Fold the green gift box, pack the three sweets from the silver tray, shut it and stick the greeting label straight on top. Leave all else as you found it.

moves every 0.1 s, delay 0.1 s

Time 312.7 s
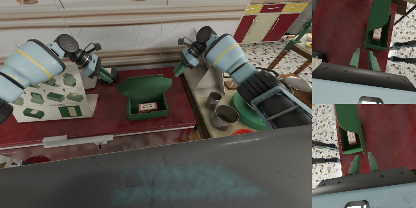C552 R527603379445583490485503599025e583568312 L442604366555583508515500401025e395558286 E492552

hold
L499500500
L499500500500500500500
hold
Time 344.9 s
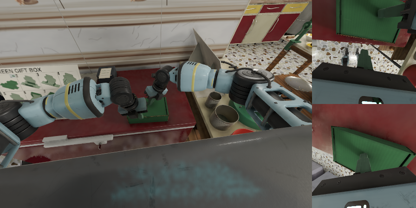C552 R491636352462592495579535551000e574566314 L483624322520597514598479504000e400572285 E492552

hold
R500503499
R500499499
R501494500
R502489501500501500500 L500499500
R504483505502504500500
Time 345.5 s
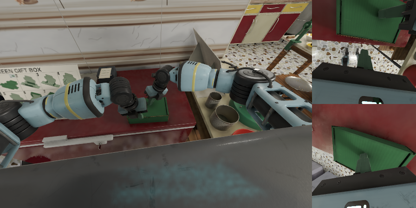C552 R491634351463593494579535551000e575564314 L483624322520597514598479504000e400572285 E492552

R505481509504507500500
R507480513505510500500
R509480515506512499500e510482501
R509478517507513499500e509480501
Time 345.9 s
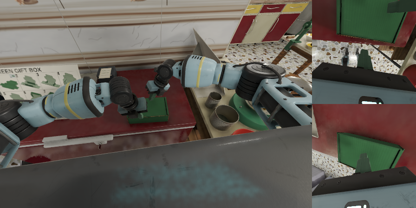C552 R494626356463593505585532543000e580558315 L483624322520597514598479504000e400572285 E492552

R509478517507513500500
R510479516507513499500
R510478517507513499500
R509479515506512499500
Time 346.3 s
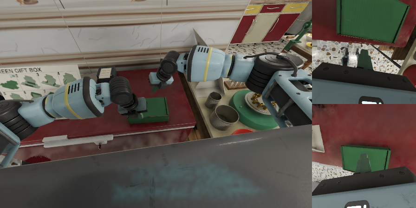C552 R498616363467592522592527528000e583551315 L483624322520597514598479504000e400572285 E492552

R508483513506511500500
R506487510505508500500
R505491507503505500500
hold
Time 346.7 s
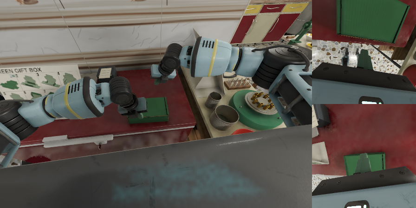C552 R501609368471590534595525517000e585548315 L483624322520597514598479504000e400572285 E492552

R500499501500501499500
hold
R500500500500500500500
hold
